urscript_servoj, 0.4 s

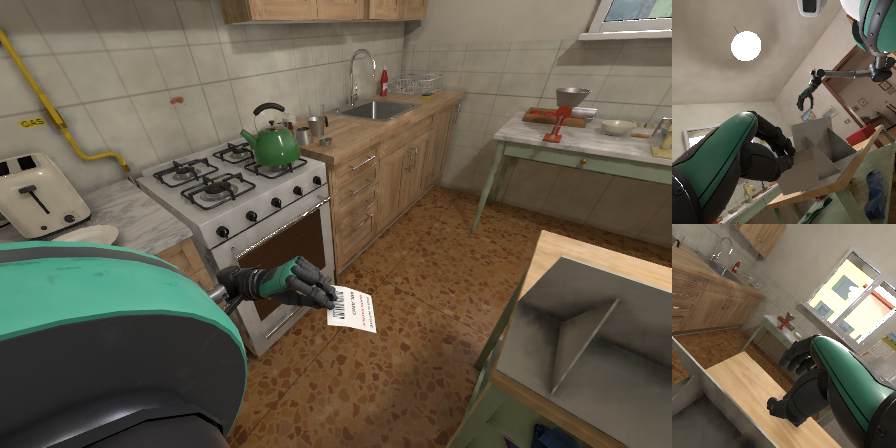R joints 47 65 -17 126 61 -64 27, 515 -211 1174, 44 16 -88, 83 31 47, 49, tips 15 15 124, 21 79 126, 4 79 125, -13 80 122, -27 82 109. L joints -36 41 25 106 -23 76 73, 308 283 958, 40 -84 -37, -16 34 -93, 0, tips 15 -42 124, 24 -52 125, 6 -54 125, -10 -42 56, -22 -42 51. Torso joints 280. Base. Head 41 32. Camera 106 62 1351, 59 55 -59, 65 -76 -5
servoj([0.8174, 1.1300, -0.3049, 2.2030, 1.0605, -1.1147, 0.4707]) # right
rq_move(124) # right
set_thumb([0.015, 0.015, 0.124]) # right
set_index([0.021, 0.079, 0.126]) # right
set_middle([0.004, 0.079, 0.125]) # right
set_ring([-0.013, 0.080, 0.122]) # right
set_little([-0.027, 0.082, 0.109]) # right
servoj([-0.6227, 0.7179, 0.4376, 1.8502, -0.4013, 1.3338, 1.2798]) # left
rq_move(255) # left
set_thumb([0.015, -0.042, 0.124]) # left
set_index([0.024, -0.052, 0.125]) # left
set_middle([0.006, -0.054, 0.125]) # left
set_ring([-0.010, -0.042, 0.056]) # left
set_little([-0.022, -0.042, 0.051]) # left
set_torso([0.280])
set_base([0.000, 0.000, 0.0000])
set_head([0.7084, 0.5622])

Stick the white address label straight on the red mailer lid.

servoj([0.8128, 1.1341, -0.3005, 2.2045, 1.0636, -1.1114, 0.4707]) # right
set_ring([-0.013, 0.079, 0.122]) # right
servoj([-0.6250, 0.7168, 0.4389, 1.8536, -0.4020, 1.3325, 1.2796]) # left
rq_move(254) # left
set_thumb([0.017, -0.052, 0.120]) # left
set_index([0.022, -0.045, 0.122]) # left
set_middle([0.006, -0.048, 0.122]) # left
set_ring([-0.010, -0.043, 0.056]) # left
set_little([-0.021, -0.041, 0.052]) # left
set_base([0.001, -0.036, -0.0046])
